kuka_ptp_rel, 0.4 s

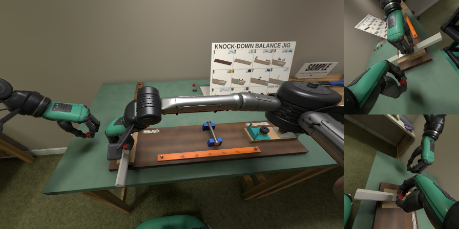R joints 88 23 -88 116 -117 60 -149, 368 123 71, 0 0 -100, 41 91 0, 12, tips 15 34 124, 24 61 125, 6 61 125, -10 40 66, -21 39 59. L joints 92 83 -88 114 116 -61 -52, 420 259 79, 0 -1 -100, -27 96 0, 9, tips 15 -35 124, 24 -57 125, 6 -60 125, -10 -43 56, -22 -42 51. Torso joints 235. Base. Head -5 38. Camera 144 -8 438, 70 -7 -72, -9 -100 1

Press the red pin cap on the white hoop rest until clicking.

R: GRIP(0.0)
R: SET_thumb({thumb_x -0.2, thumb_y 1.1, thumb_z -0.3})
R: SET_index({index_x -0.5, index_y -1.2, index_z 0.0})
R: SET_middle({middle_x 0.0, middle_y -1.0, middle_z -0.5})
R: SET_ring({ring_x 0.0, ring_y 0.0, ring_z -2.7})
R: SET_little({little_x 0.0, little_y 0.0, little_z -2.9})
L: GRIP(0.0)
L: SET_thumb({thumb_x -1.6, thumb_y -0.9, thumb_z 0.0})
